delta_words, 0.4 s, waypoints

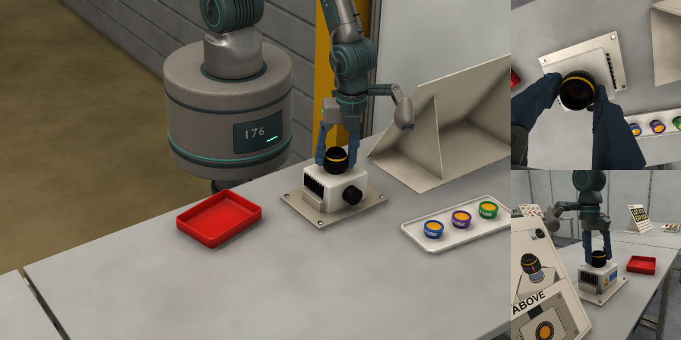R 193 971 1547, 1 100 -1, 100 -1 -1, 54. Base. Camera 1082, -1 54 84, 100 1 0

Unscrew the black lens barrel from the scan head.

R left 1 up 5 away 11 ccw 17 close 9 B500500500
